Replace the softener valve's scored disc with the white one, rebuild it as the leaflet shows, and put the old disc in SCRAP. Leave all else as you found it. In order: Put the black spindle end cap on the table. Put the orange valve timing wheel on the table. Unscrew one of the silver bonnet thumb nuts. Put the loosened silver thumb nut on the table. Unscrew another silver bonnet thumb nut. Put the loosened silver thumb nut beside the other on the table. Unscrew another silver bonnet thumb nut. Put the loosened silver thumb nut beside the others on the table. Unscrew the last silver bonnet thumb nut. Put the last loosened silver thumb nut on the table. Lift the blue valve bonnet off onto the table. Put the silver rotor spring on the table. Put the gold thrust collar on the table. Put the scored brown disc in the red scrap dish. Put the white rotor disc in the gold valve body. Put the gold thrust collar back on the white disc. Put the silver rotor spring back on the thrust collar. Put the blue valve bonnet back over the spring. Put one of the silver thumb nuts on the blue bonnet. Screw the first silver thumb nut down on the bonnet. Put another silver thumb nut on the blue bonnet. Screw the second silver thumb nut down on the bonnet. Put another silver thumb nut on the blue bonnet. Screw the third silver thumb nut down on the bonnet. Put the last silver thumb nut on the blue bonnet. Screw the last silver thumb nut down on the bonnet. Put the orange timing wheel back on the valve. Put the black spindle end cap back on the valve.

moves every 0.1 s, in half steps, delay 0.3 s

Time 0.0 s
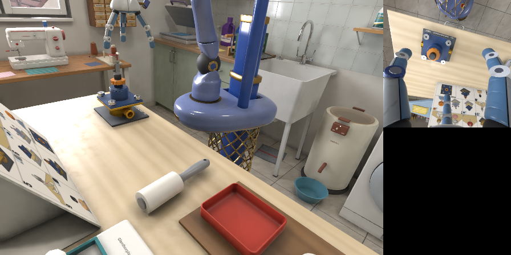C529 R449533453500600500541500409142t500418647i571541647m429541647e504481512

hold
R499500502
R498500503 B500501500
R497500505 B500502501
R497500505 B500503502
R495498508 B500503502
R494498513500502500500 B500504502
R493500515 B500505503
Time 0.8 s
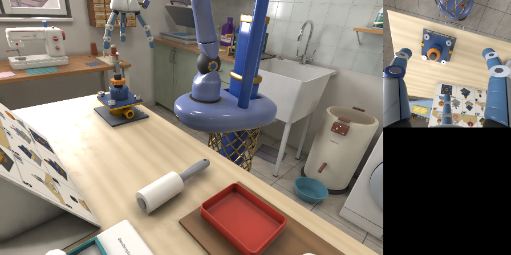C529 R449533453500600500541500409142t500418647i571541647m429541647e505481512

R491500514 B500506503
R489500517500502500500 B500507504
R490500520 B500508504
R489500521500502500500 B500509505
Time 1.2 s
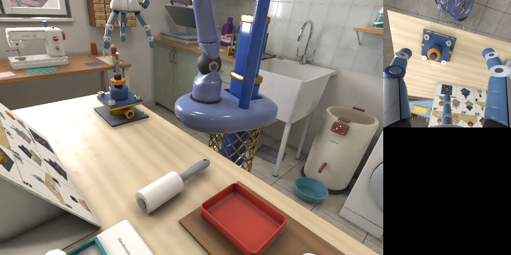C529 R449533454500600500541500409142t500418647i571541647m429541647e506481510

R488500523 B500509505
R485500524500502500500 B500510505
R486498526 B500511506
R485498528502502501500 B500512506
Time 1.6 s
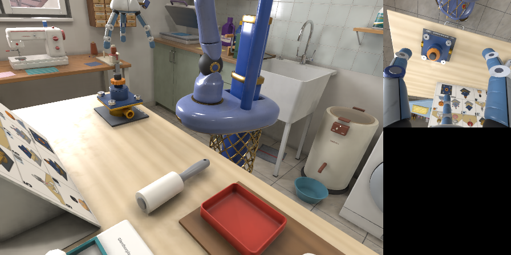C529 R449533454500600500541500409142t500418647i571541647m429541647e509481508

R484500530502504501500 B500512506
R481500533 B500512507
R481500533500502500500 B500513507
R480500535500504500500 B500514507
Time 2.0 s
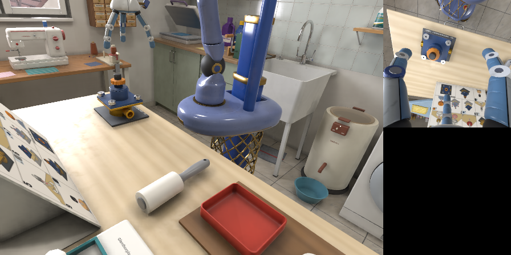C529 R449533454500600500541500409142t500418647i571541647m429541647e512480504

R480500535 B500515508
R479498537500504500500 B500515508
R478498538 B499515508
R477500540500504500500 B499516509
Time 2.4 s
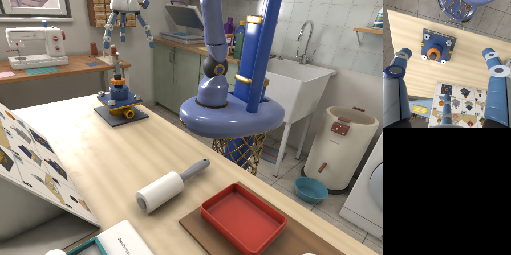C529 R448533454500600500541500409142t500418647i571541647m429541647e515480500

R480500539 B500516509
R477500540502504501500 B500517509
R476500542 B500517509
R478500543500504500500 B500517509
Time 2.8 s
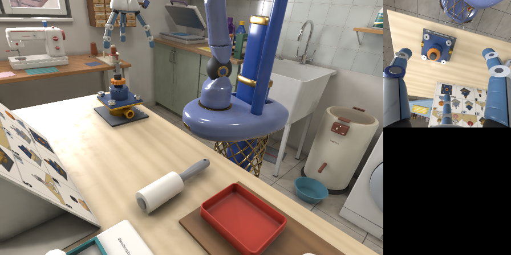C529 R449533454500600500541500409142t500418647i571541647m429541647e519480495

R476500542500504500500 B500517509
R475500543500504500500 B500518509
R478500543502504501500 B500518510
R475500543502504501500 B500517510
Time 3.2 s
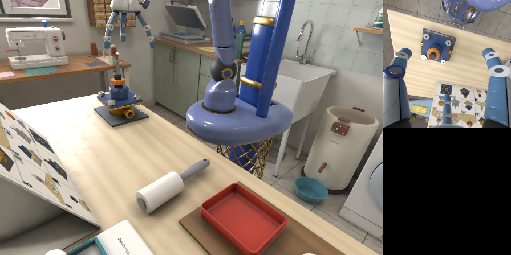C529 R449533454500600500541500409142t500418647i571541647m429541647e522480489

R475498543500504500500 B500517509
R475498543500504500500 B500518509
R478500543502504501500 B500518509
R477500544502504501500 B500518510
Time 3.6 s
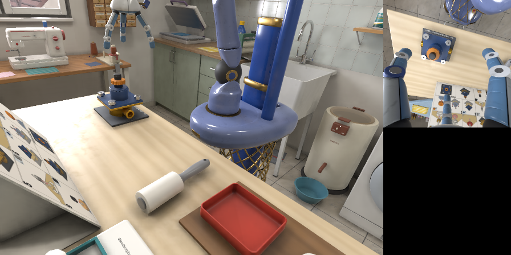C529 R449533453500600500541500409142t500418647i571541647m429541647e524481483

R474500545500504500500 B499517509
R476500542 B499517509
R478500543500504500500 B500517509
R477500540 B500517509
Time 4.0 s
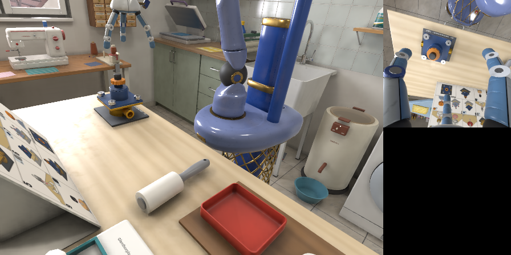C529 R449533453500600500541500409142t500418647i571541647m429541647e526481477

R476500537502504501500 B500516509
R479500541502504501500 B500516509
R478500538500504500500 B500515508
R479500537 B500515508
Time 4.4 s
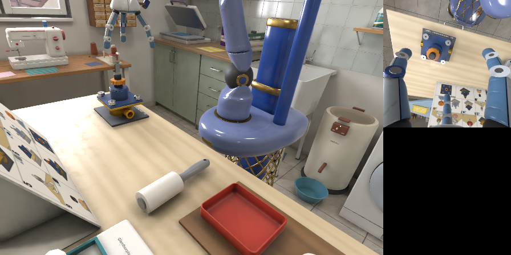C529 R449533453500600500542500409142t500418647i571541647m429541647e527482471

R480500535500502500500 B500515508
R480498535502504501500 B500514507
R481500533 B500513507
R481500533500502500500 B500513507
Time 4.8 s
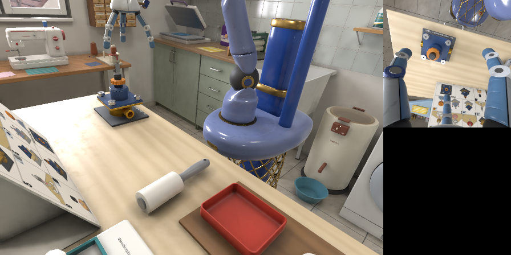C529 R449533453500600500542500409142t500418647i571541647m429541647e528483467

R485500528500504500500 B500513507
R485500528 B500512506
R485500528 B500511506
R486500526500502500500 B500510505
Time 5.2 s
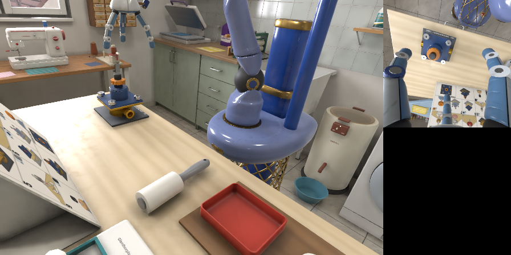C529 R449533453500600500541500409142t500418647i571541647m429541647e528484463

R488500523 B500509505
R487500520500502500500 B500509505
R488498519 B500508504
R492500516502502501500 B500507504
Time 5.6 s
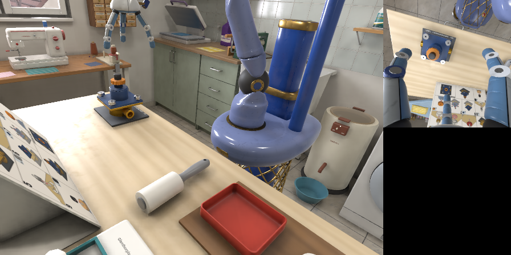C529 R449533453500600500541500409142t500418647i571541647m429541647e528486460

R492500516 B500506504
R491500514500502500500 B500506503
R493500512 B500505502
R496500510 B500503502
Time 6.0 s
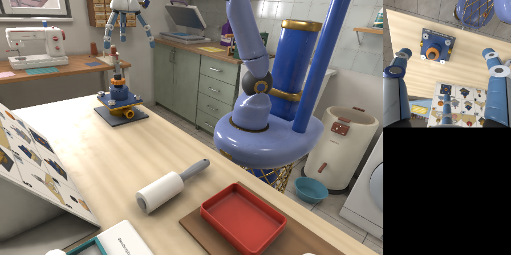C529 R449533453500600501542501409142t500418647i571541647m429541647e529486458

R497500508 B500502502
R497500505 B500502501
hold
hold
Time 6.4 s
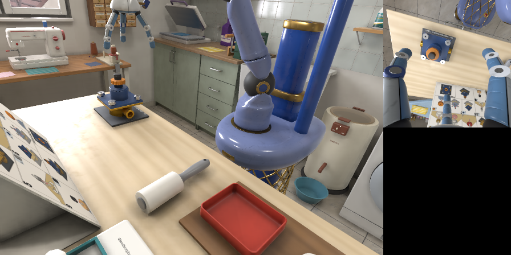C529 R449533453500600500542500409142t500418647i571541647m429541647e528487457

R499500502
hold
hold
hold
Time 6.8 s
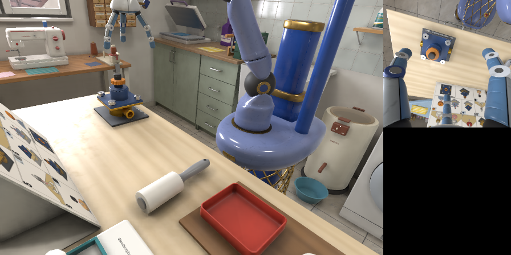C529 R449533453500600500542500409142t500418647i571541647m429541647e528487456

R500502500e503492499
Re504482500
Re504474500
Re504468500
Re506462502
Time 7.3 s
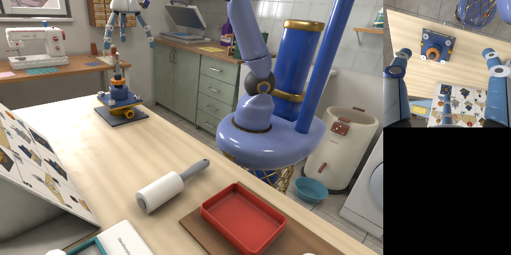C529 R449533453500600500542500409142t500418647i571541647m429541647e529485456

Re506458502
Re506458499
Re503458499
Re503462499
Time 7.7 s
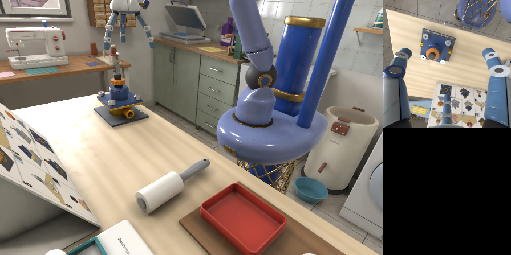C529 R449533453500600500542500409142t500418647i571541647m429541647e530478457

R500498500e502466501
Re500472500
Re500478500
R500498500
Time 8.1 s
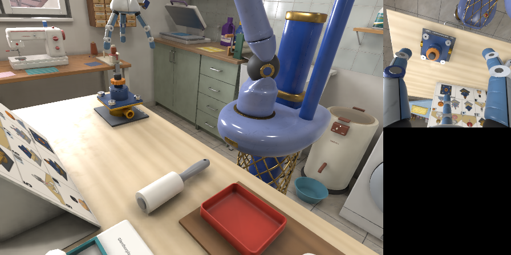C529 R449533453500600500542500409142t500418647i571541647m429541647e530470457

hold
hold
hold
hold
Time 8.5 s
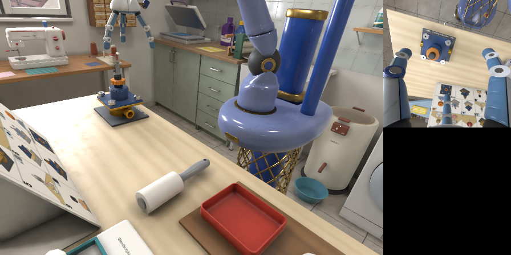C529 R449533453500600500542500409142t500418647i571541647m429541647e530467457

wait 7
R500500500500502500500t500505500i495497500m505497500
R499502502500506500500t500511500i491495500m509495500
R496506502500512500500t500511500i490494500m510494500
R494508501500516500500t500510500i491495500m509495500
R493510503500522500500t500507500i491495500m509495500
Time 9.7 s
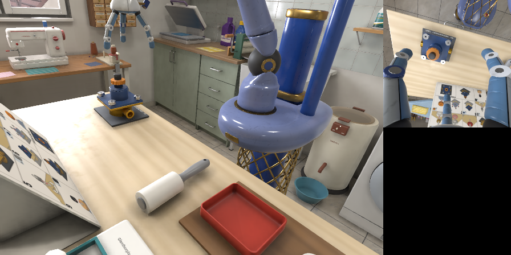C529 R449533453500600500540500408136t500424647i566538647m434538647e530467457

R492514505500528500500t500505500i491495500m509495500
R490518505500532500500t500505500i491495500m509495500
R487520506500536500500t500506500i491495500m509495500
R487518506500538500500t500507500i491495500m509495500
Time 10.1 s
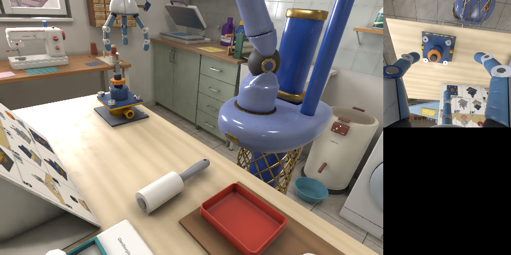C529 R447536454500600500524500403111t500435647i554531647m446531647e528468456

R490518505500538500500t500508500i490494500m510494500
R490518505500538500500t500508500i490494500m510494500
R487520506502538501500t500508500i490494500m510494500
R486520508501538503500t500508500i496497500m504497500
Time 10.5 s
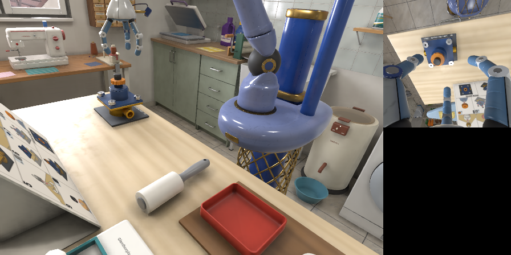C529 R445540455501600500497500400089t500443647i544525647m456525647e525469456

R487520506499538502500t500508500i495497500m505497500
R487520506500540500500t500511500
R487520506500540500500t500505499i491495498m509495498
R489518507500538500500t500520494i473485489m527485489
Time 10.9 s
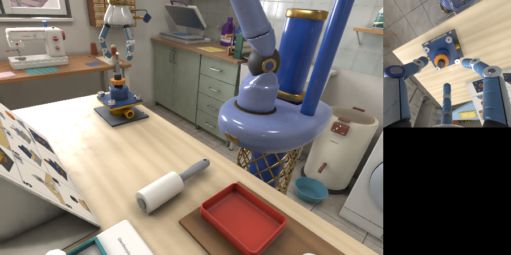C529 R442544456500600500469500405070t500453647i536520647m464520647e523471455

R489518507500538500500t500503500i501501500m499501500
R488518504500538500500
R488520504500536500500
R490518505502534501500
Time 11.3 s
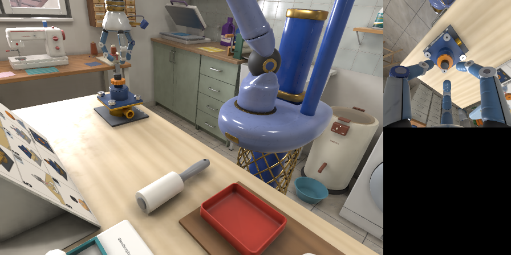C529 R439549458501600500440501420041t500467645i522513644m478513644e519473454

R491516506502530501500i502501500m498501500
R494512506500524500500
R493508503499520502500
R494506501499514502500
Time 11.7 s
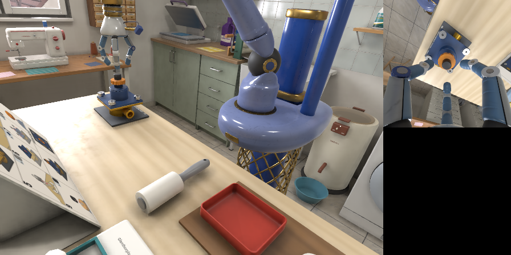C529 R437553459501600501422501437060t500462647i533519647m467519647e517475453

R497504501500508500500
hold
hold
hold
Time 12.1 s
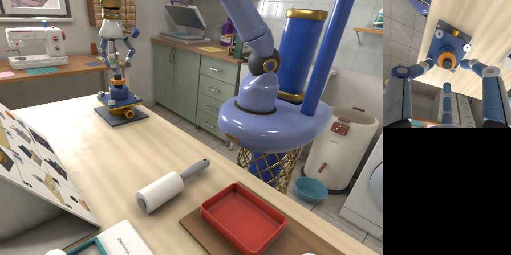C529 R436554459500600500417501444060t500462647i533519647m467519647e515476453

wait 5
R500506500t500506500i496498500m504498500
R501512498
R501518498t500506500i496498500m504498500
R503524499t500505500i496498500m504498500
R502526501i496497500m504497500
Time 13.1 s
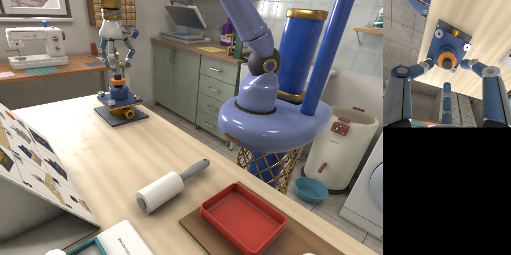C529 R436555459500600500417501444053t500466647i530518646m470518647e515476453

R500524500t500505499i495497499m505497499
R500520500t500513495i485491494m515491494
R500516500t500499500i499500500m501500500
hold
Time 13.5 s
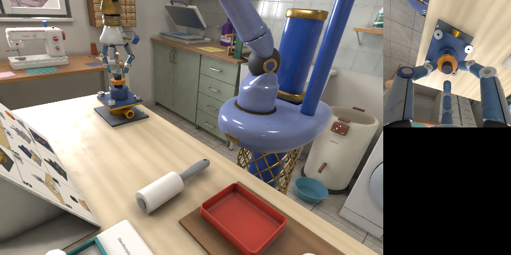C529 R436560459501600500417501444044t500471647i527515646m474515646e514477453

hold
hold
hold
Rt500503500i499499500m501499500
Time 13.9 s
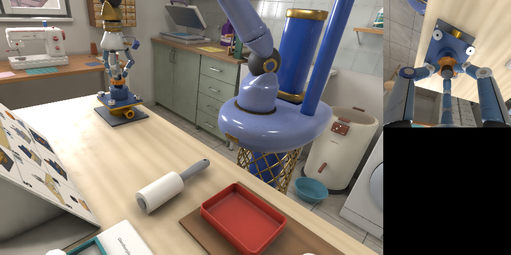C529 R436563459501600500417501444038t500472646i523514646m477514646e514477453

Rt500505500i497498500m503498500
Rt500505500
Rt500505500i497498500m503498500
Rt500505500i497498500m503498500
Rt500505500i497498500m503498500
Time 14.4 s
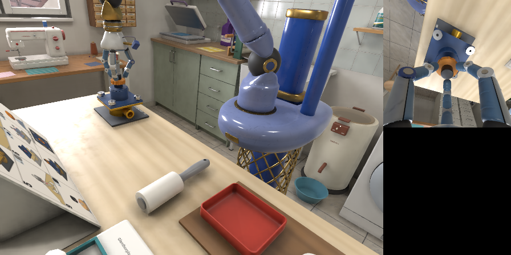C529 R436563459501600500417501444036t500474647i523513646m477513646e514477453

Rt500505500i497498500m504498500
Rt500505500i496498500m504498500
R500500500t500500499i496498500m504498500
Rt500499499i496498500m504498500
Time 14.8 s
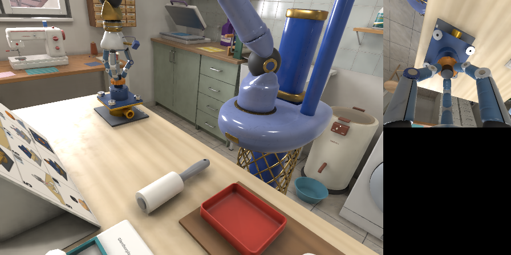C529 R436563459501600500417501444027t500480647i520511646m480511646e514477453

Rt500505498i496498498m504497498
Rt500515495i487492493m513492493
Rt500522490i478487486m522487486
Rt500523488i476486483m525486483
Rt500521488
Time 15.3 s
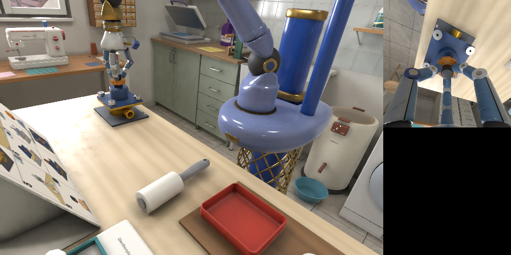C529 R436563459500600500417501444022t500481646i517510646m483509647e514477453

Ri476487484
hold
R498496499m524485484
R498494499
R498492499
hold
R500490500
R500494500
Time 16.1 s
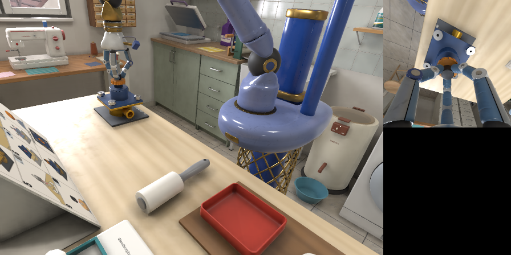C529 R436563459501600501417501444019t500484646i516508645m485509646e514477453

R498496499
R500496500
R500494500
R500494500
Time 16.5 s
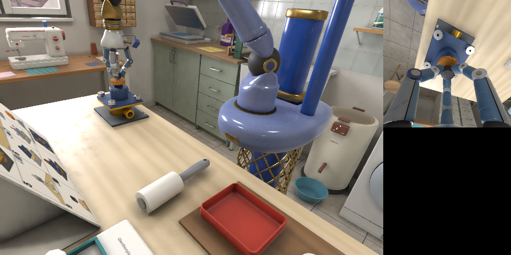C529 R436562459501600501417501444018t500484646i515509645m484509646e514477453

R500494500
R500494500
R500492500
R500490500
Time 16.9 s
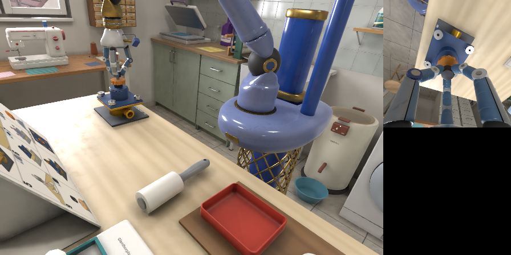C529 R436560459500600500417501444018t500484646i515509645m484509646e515477453

R500490500
R500490500
R500492500t500520490m525486483
R500494500
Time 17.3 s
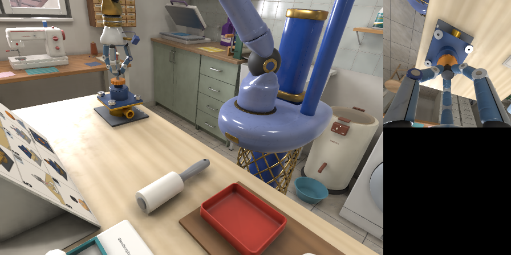C529 R436559459500600500417501444018t500484646i515509645m484509646e515476453

hold
hold
hold
R501494498
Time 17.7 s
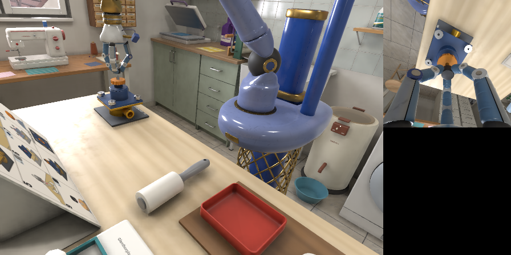C529 R436557459501600500417501444018t500484646i515509645m484509646e515476453

R505490496
R514490490
R524494480
R538498470
R548504462
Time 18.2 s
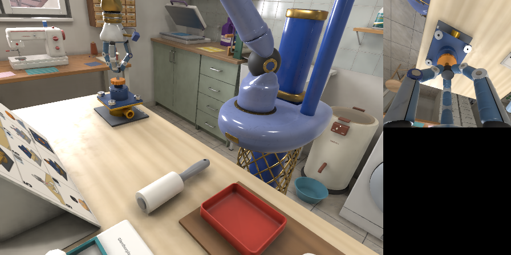C529 R437556458500600501417501444018t500484646i515509645m484509646e517475452

R558508454
R565510446
R570510442
R570510442
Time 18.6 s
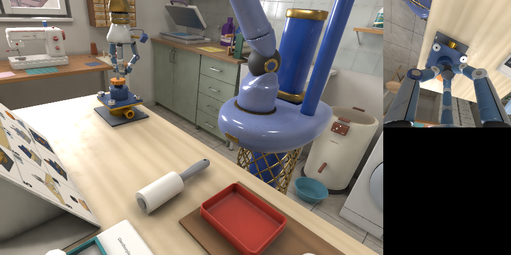C529 R447557450500600501417500444018t500484646i515509645m484509646e525470450

R570510442
R569514444
R569520444
R567524443
